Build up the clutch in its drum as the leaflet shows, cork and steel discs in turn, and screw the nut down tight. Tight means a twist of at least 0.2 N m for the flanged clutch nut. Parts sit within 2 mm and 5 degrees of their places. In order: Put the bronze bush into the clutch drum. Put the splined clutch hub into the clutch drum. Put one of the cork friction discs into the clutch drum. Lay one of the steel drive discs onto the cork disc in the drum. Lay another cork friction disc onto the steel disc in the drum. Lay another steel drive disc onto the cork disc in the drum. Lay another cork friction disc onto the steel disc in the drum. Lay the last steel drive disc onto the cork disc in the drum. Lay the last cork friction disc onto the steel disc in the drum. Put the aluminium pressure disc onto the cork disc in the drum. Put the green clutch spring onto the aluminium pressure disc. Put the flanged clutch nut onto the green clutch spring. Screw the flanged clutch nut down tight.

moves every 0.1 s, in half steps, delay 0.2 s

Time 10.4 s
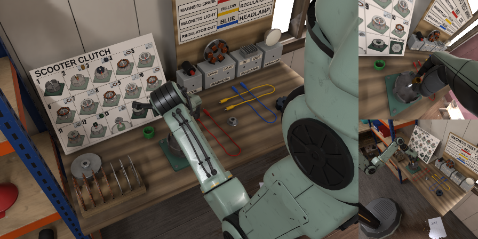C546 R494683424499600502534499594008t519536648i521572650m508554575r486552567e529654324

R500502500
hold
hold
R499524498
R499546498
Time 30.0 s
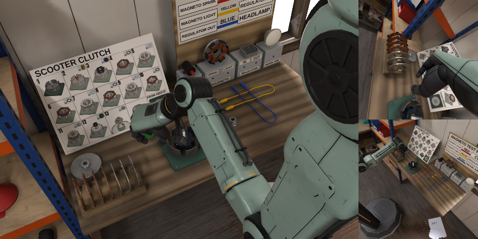C546 R470675401498598521401495516012t519533649i521576650m508553590r486548580e537636314

R446498446515468502500t501508498i502488497m500500497r500500498
R444498446513468502500t500501500i500499500m500500499r501500500
R443498444513468500500t500502500i500499500
R444496442515468500500t501509497i501493497m500500498r500500498
R449498442515468500500t500500501i500503501m500500501r500500501
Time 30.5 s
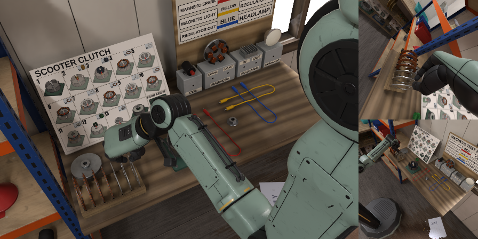C546 R452673384489593534402496481000t520541648i522568649m508553589r487548579e538637308

R457514455513468502500t500502500i500499500m500499500r499500500
R468530470511472503500t500505499i501496499m500500497r500501498
R481536491506484500500t499498501i499503501m500500501r500500501
R490530509r500500501
R495518510
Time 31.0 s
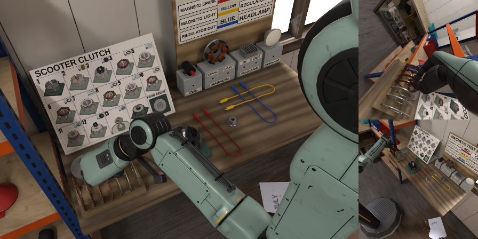C546 R441677374480589541410499457000t520547647i523564648m508553587r486549578e539637306

R499508504
R502504501t500499500i500501500
hold
hold
hold
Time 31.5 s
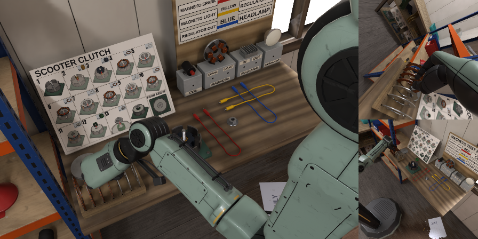C546 R441681375480589541410499457001t519542649i521570650m508553590r486549580e538637307

R500508506501498502500
R501514510499496502500
R501520510
R499522509500498500500
R496516507
R497508505
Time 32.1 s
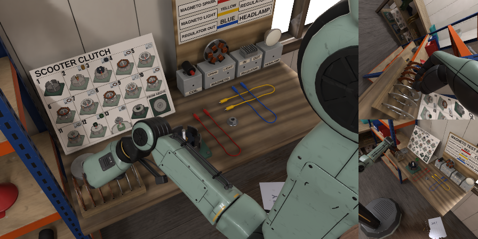C546 R441684377478589540411498455001t519542649i521571650m508553590r486549580e537637308

hold
hold
Rt500502500i500499500
Rt500505500i500496500
hold
Rt500505500i500495500
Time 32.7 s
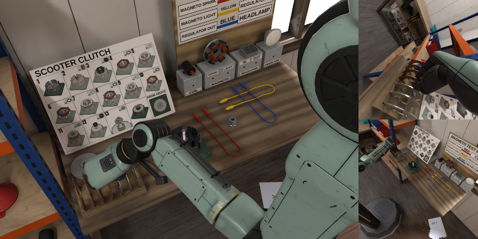C546 R440686378478589540411498454000t519542649i521570650m508553590r486549580e536637309

Rt500505500i500495500
Rt500502499i500497499
Rt501508497i501492497m500500497r500500498
R500496500t502513495i503487494m500499496r500500496
R500486500t502515494i503486494
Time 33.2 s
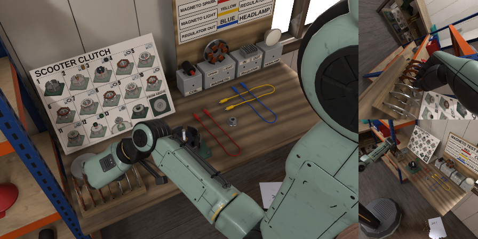C546 R440686378478589540411498454000t519547649i522566651m508553590r486549580e536637309

R500464500i503485495m500500496r500500496
R498444501t501514495i502485495m500500496r500500497
R498424501m500500496r500500497
R499410502m500500496r500501497
R501404504501500498500
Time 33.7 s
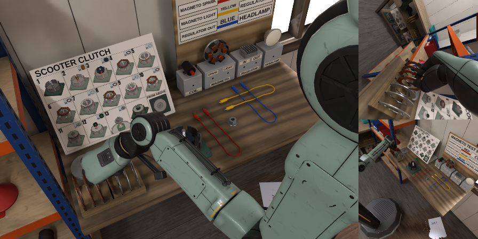C546 R440679378478589541411498454000t519549648i523565650m508552584r486549574e536637310

R508406506503498495500t503514495m500500496r500501497
R526430517511496488500
R546462528519492480500m500501497r500501497
R553492530521490475500
R553514530521490475500
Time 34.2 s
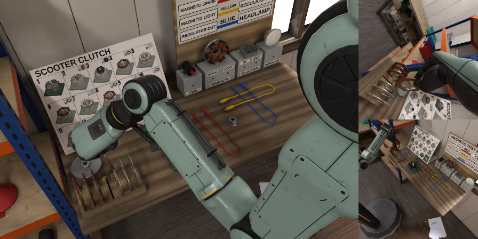C546 R443655380481588544412504453000t519548648i523565650m508552578r486550570e532636314

R553524530523490474500m500501499r500501499
R555524529523490472500
R556524531523490472500
R556526533525490473500
R558526532525490473500
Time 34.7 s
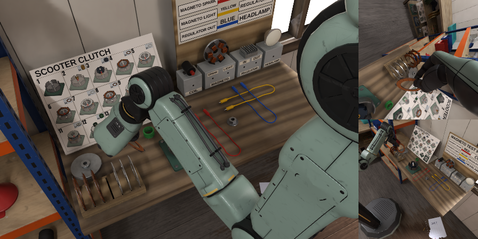C546 R459657389495579561421535449000t519548648i523565650m508554576r486551567e532636314

R558524532523490474500
R558524532523490474500
R557526535523490474500t504514495
R556528533523490474500
R556530531525490473500
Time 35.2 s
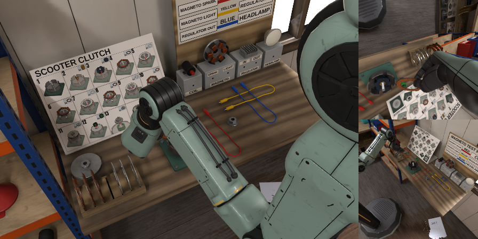C546 R475664400505563577439563453000t519548648i523565650m508554576r486551567e537637309

R552532528525488473500
R549536523523488474500
R534548517524490476500
R520558511526490475500
R509570503523490474500
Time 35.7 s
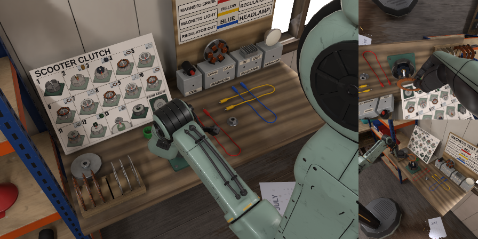C546 R490671409509542590462585464000t519548648i523565650m508554576r486551567e543637302

R501572498521490479500
R498560494513494488500
R498542494
R499522498500498500500t505514496
R502510499500498500500
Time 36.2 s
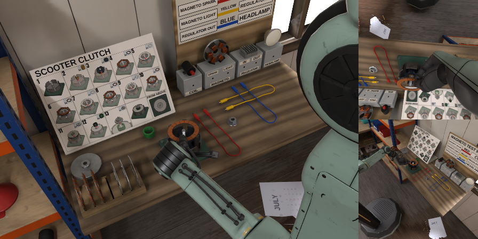C546 R493688411509522597482596480000t519548648i523565650m508554576r486551567e546637298

hold
R499502498
hold
hold
hold
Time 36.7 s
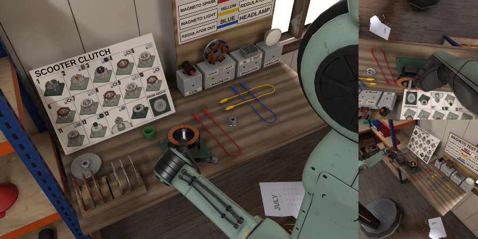C546 R493691410508522597482596480000t520549648i523565650m508554576r486551567e546637298

R500508506497500505500
R499514511496500507500
R499510509497500505500
R501504504499500502500
hold
hold
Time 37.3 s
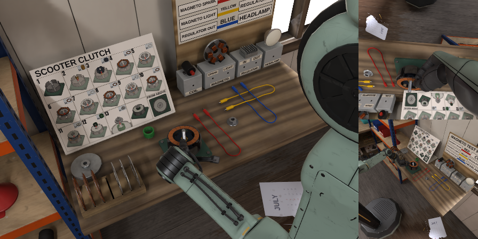C546 R493693412507524597479595478000t520548649i523564650m508554576r486551567e546637299

hold
R501504502
R501506502
R499508502
R499512502
R499514502
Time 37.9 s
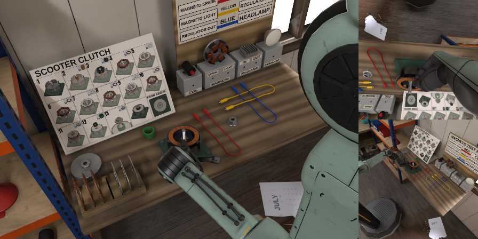C546 R493694412507524597478595478000t520548649i523564650m508554576r486551567e546637299

R499512504
R499512504
R501512504
R501514502
R501516502
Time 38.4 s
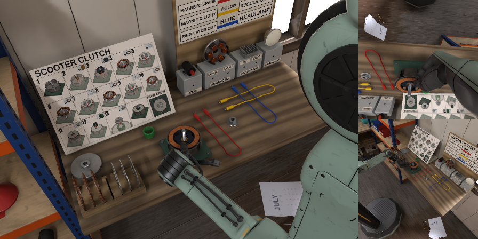C546 R493697412507524597479595478000t520548649i523564650m508554576r486551567e545637299

hold
hold
hold
R499488504
R500472506
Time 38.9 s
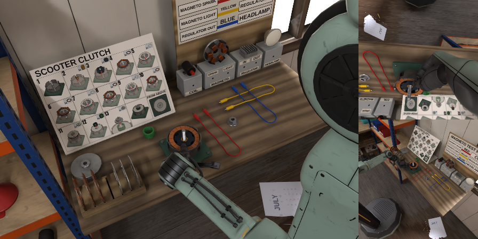C546 R493698411507524597478595478000t520548649i523565650m508554576r486551567e545637299

R497468505
R497472505
R499482504
R499492502500500500500
hold
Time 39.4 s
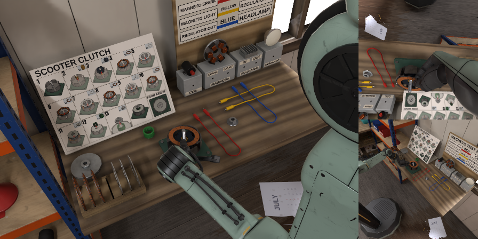C546 R493692412507524597479595478000t520549649i523565651m508554576r486551567e546637299

R499498502
R501498502
hold
hold
hold
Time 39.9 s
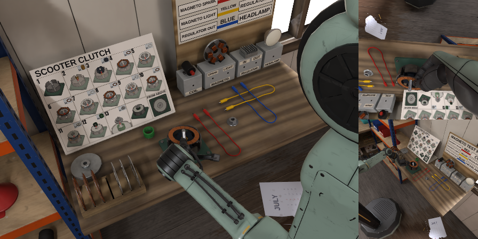C546 R493692412507524597479595478000t520549649i523565650m508554576r486551567e546637299

R500502500503496497500
R502504499506494492500
R502506499506494492500
R502504499505496494500
hold
R502502499502500499500
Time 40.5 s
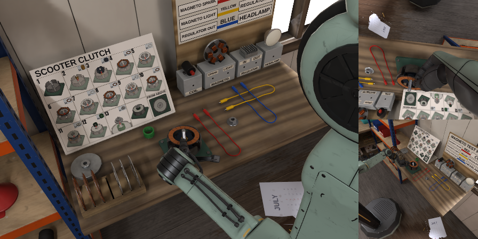C546 R493692412505521598484597480000t520548649i523565650m508554576r486551567e546637298

R502504499
hold
hold
R502506501498500501500
R502510501494500502500
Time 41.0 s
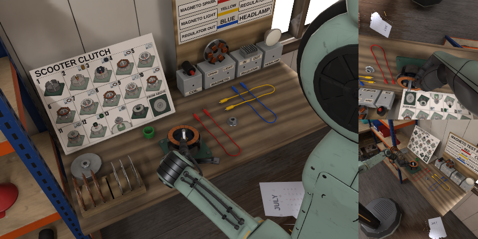C546 R493693412504519598484597482000t520548649i523565650m508554576r486551567e546637298

R502514501
R502514501
R504512501
R504512501
R502516501
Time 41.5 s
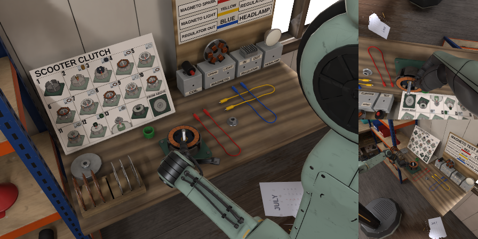C546 R493695412504522598484596479000t520548649i523564650m508554576r486551567e546637298

R502518501
R502516501
R502516501
hold
hold
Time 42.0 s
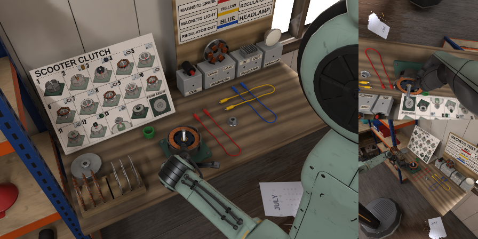C546 R493698411504521598483596479000t521548649i523564650m508554576r486551567e546637299

hold
hold
R501504502497506490500t502507497i501493497
R499504502495510483500t499500500i500499500
R499504502494512479500t500499500i500501500
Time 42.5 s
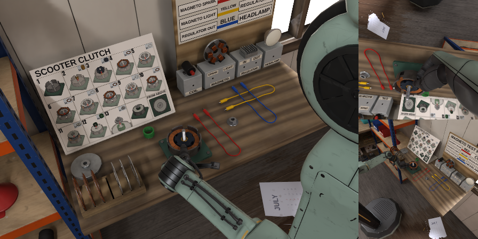C546 R493699411505522597484597479000t521547649i523564650m508554576r486551567e546637299

R498504501494512481500
R498502494496508489500t500500499i500502500
R500500485i500503500
R500500479t500498499i500505500
R497500478t500498500i500506500
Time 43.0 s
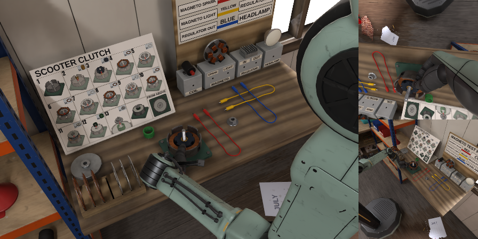C546 R493699410517524596496597476000t521544649i523565650m508554576r486551567e540637305

R498500480
R499496482
R495478489497502503500t500501500i500500501
R494460494492504509500t499501500i499499500m500499505r500498504
R491454497488508516500i499498500r500499506
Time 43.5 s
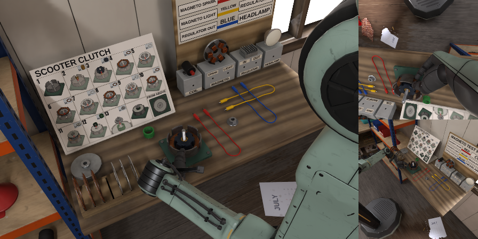C546 R492697405517525595495597475002t521542649i523571650m508554576r486551567e542637303

R488458495484512522500m500499509r500499508
R486460496482512522500m500500505r500499507
R487466498483512520500m500501505r500499506
R490474501486510517500m500500503r500499504
R494482500493506511500m500500503
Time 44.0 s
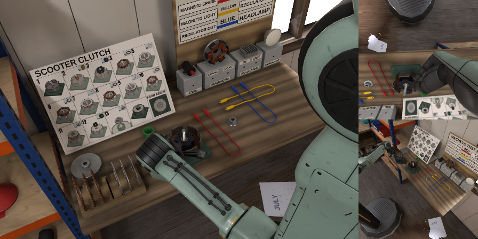C546 R489687403520543588475589462000t520543649i522569650m508553585r486549577e541637304

R498490501497502505500m500500502
Rm500500503
hold
R498500501
hold
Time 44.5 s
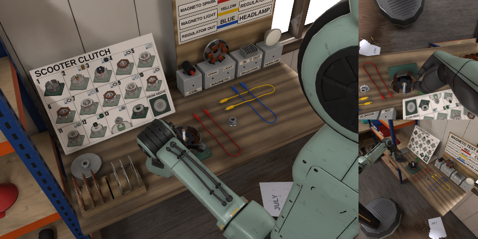C546 R488685403519547586469586460000t520543649i522569650m508553589r486549579e540637305

hold
hold
R492492494494504506500t499499500i499502500
R484484490488508514500
R477480486483510520500i500501500
R470482484480512523500
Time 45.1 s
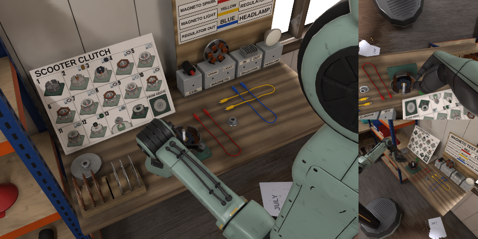C546 R487684402520549585467585459000t520542649i521569650m508553590r486549579e540637305

R468482483479514525500
R468482483480514525500
R469484482480512525500
R471484480479512525500
R469484482479512525500
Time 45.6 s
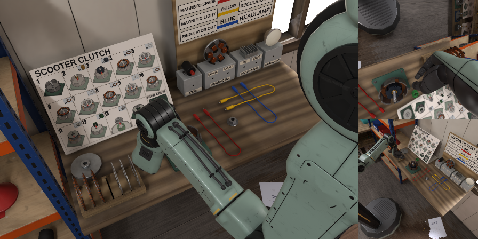C546 R479680397516567572445567450001t519542649i521570650m508553590r486549579e537637309

R470486484480512525500
R471488482480514525500
R475488480479514525500
R473486481479512525500
R469486482480512525500
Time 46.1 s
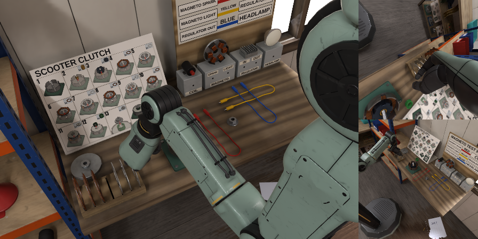C546 R470676391506583556426541447001t519542649i521570650m508553590r486549579e536637311

R469486482480512525500
R474492483480512525500
R485510492480512523500
R494528502484510522500
R497534509490506514500
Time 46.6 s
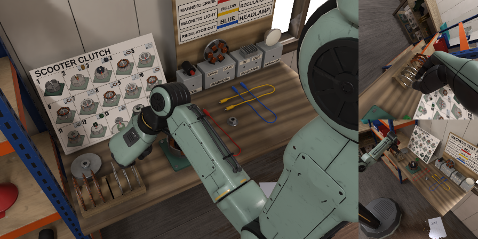C546 R461673385489592537412509453001t519542649i521570650m508553590r486549579e537637311

R497530511
R498518507
R498508501
hold
hold
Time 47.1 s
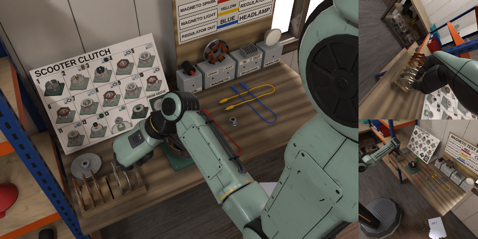C546 R460680386483593531410499456001t519542649i521570650m508553590r486549579e537637312

hold
R501500502
hold
R500500500
R500502500
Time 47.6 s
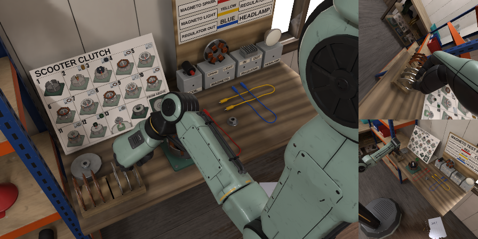C546 R460680386483593532410499456001t519542649i521570650m508553590r486549579e537637312

R500510500
R498520501499500502500
R497526503
R495526506
R497516505
R499508502
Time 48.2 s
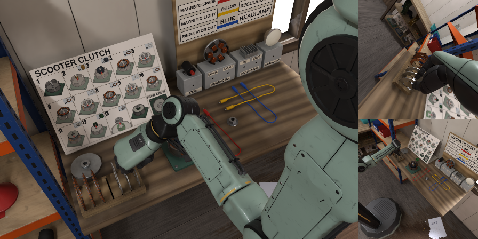C546 R459685387482593531410498456001t519542649i521570650m508553590r486549579e537637312

hold
hold
Rt500503500i500498500
Rt500506500i500495500
Rt500506500
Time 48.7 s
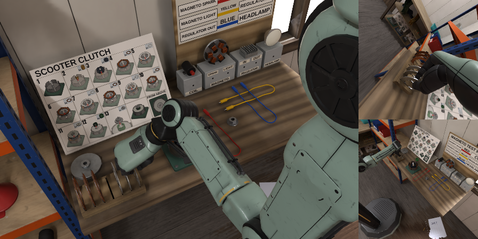C546 R459687387482593531410498456000t519542649i521570650m508553590r486549579e536637312

Rt500506500i501495500
Rt500502499i500498499
Rt500507497i501492497m500500498r500500499
R500498500t501513495i502487495m500499496r500500496
R500494500t502516494i503485494
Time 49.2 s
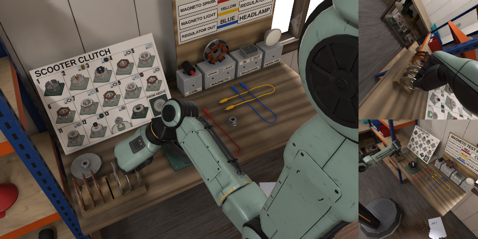C546 R459687387482593531410498456000t519548649i522565650m508553590r486549579e536637312

R498486501m500500496r500500496
R498464499502498499500m500500496r500500497
R499444498503498497500m500500496r500500497
R499436498511494488500m500500496r500501497
R500440500519490481500
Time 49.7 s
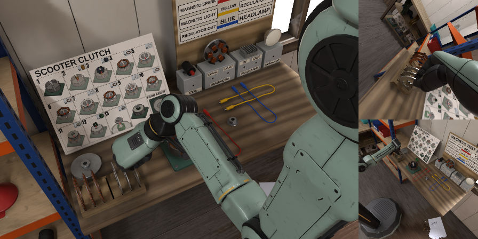C546 R458681387482593532411498455000t520549648i523564650m508552583r486549574e536637312

R506452505525488478500m500500496r500501497
R514466510526488475500
R529482518524488476500m500500497r500501497
R539498526524488476500
R544506528526488475500m500501498r500501498
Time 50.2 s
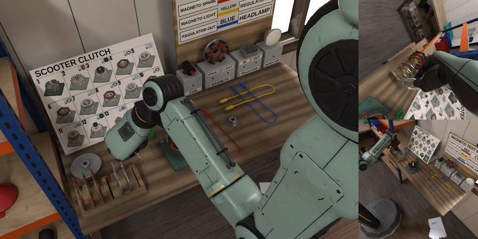C546 R461668389496587549418525449000t519549648i523564650m508552578r486550570e534636314

R545506530526488475500
R547506530526488475500
R547508530526488475500
R549508529526488475500
R549508531526488475500
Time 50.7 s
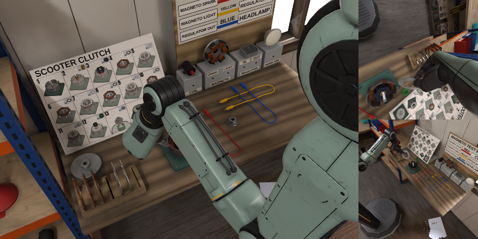C546 R475669399507572569433554450000t519549648i523564650m508553576r486551568e535637312

R549508531526488475500
R546510528526488475500
R538518522526488477500
R531530518526488477500t503514495m500501500r500501500
R522544510528488475500
